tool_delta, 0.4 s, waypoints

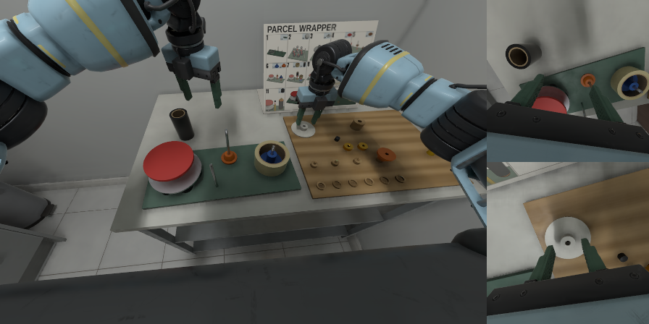R 229 393 466, 0 100 0, 100 0 9, 46. L -109 253 390, 2 100 5, 92 0 -39, 81. Base. Head -5 54. Camera 443, 0 81 58, 100 0 0

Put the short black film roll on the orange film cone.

L505396523500494497495 B500500500
